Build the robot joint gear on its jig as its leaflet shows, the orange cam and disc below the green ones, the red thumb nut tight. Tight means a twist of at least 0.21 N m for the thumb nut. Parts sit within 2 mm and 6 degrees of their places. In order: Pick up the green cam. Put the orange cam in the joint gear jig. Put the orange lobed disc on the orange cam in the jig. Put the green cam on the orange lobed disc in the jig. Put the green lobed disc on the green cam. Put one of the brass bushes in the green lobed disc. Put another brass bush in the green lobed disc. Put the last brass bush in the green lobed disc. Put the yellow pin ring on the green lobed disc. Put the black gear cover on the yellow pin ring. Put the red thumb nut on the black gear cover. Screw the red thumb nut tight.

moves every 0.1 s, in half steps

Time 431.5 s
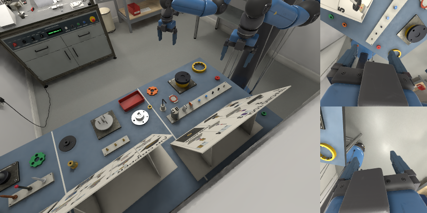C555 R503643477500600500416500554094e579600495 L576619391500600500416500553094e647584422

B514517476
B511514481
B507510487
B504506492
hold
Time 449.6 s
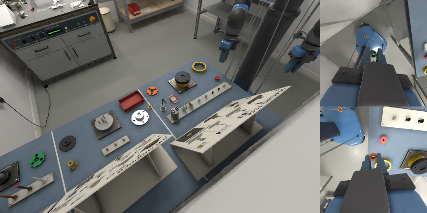C555 R581646429500600499434500425021e614605500 L656643397501600500400500510021e716603447

R490500512502488500500
R492500511500490500500
R494498509500492500500
R497498506500494502500
R497500504
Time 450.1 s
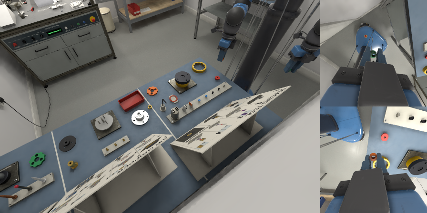C555 R579646431500600500441499419021e615605501 L656643397501600500400500510021e716603447

R500500502500498500500
hold
R500500500
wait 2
B499498502
B497496505
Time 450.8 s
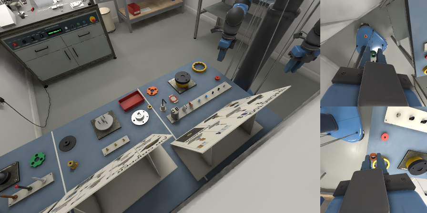C555 R579646431500600500442500418021e615605501 L657643397500600501400500509021e715603448

B494493510
B492490514
B490486517
B488483521
B486481525
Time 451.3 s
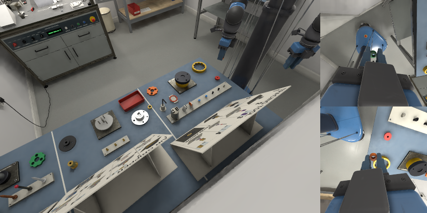C555 R580646434500600500447500415021e611605506 L659643404500600501400500504021e715603458

B485479529
B483476532
B481473535
B479470539
B478468542
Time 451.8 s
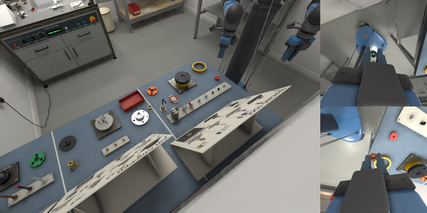C555 R581646439500600500460500409021e602605514 L664643422500600501401500489021e711603480

B477466544
B475465546
B474463548
B474461550
B473460553
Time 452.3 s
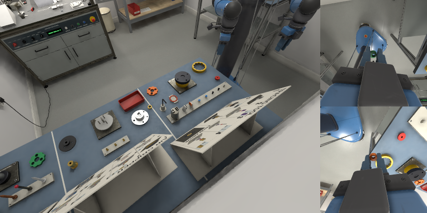C555 R580646447500600500477500403021e588605524 L665643445500600501404500471021e702603511

B472459554
B471458555
B471457555
B470457556
B470457557
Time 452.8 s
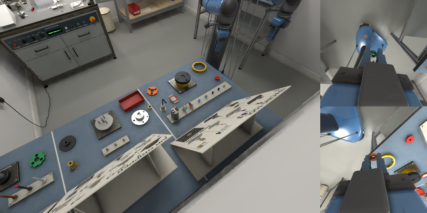C555 R579646455500600500497500400021e570605532 L662643469500600501412500453021e683603544

B471457556
B471457555
B471457556
B471458555
B472459553
